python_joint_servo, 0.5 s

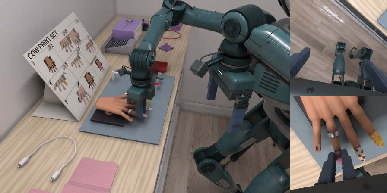R joints 104 16 -108 80 -74 79 -82, 507 -50 70, 0 0 -100, -61 -79 0, 13. L joints 127 52 -92 109 -59 107 -118, 367 218 277, 0 0 -100, 0 -100 0, 110. Torso joints 289. Base. Camera 635 644 666, -16 -78 -60, -98 19 1
right.servo_j([1.815, 0.285, -1.888, 1.404, -1.290, 1.372, -1.429])
right.gripper.move(0.013)
left.servo_j([2.212, 0.904, -1.612, 1.906, -1.030, 1.865, -2.065])
left.gripper.move(0.110)
torso.move(0.289)
base.move(0.000, 0.000, 0.000)

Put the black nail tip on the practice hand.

right.servo_j([1.820, 0.285, -1.885, 1.403, -1.286, 1.378, -1.430])
right.gripper.move(0.024)
